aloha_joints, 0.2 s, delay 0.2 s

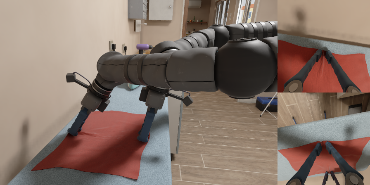R joints 86 -10 -98 59 -128 90 -144, 598 158 896, 23 4 -97, -15 99 1, 15. L joints 81 17 -91 49 -137 67 -149, 825 190 898, 55 8 -83, 14 -99 0, 15. Camera 479 666 1223, 25 -91 -33, -96 -27 2
[1.412, 0.297, -1.592, 0.849, -2.397, 1.172, -2.604, 0.12, 1.496, -0.171, -1.703, 1.026, -2.237, 1.562, -2.505, 0.12]

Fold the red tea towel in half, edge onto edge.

[1.408, 0.302, -1.592, 0.834, -2.388, 1.170, -2.617, 0.07, 1.490, -0.198, -1.707, 0.994, -2.236, 1.559, -2.507, 0.06]
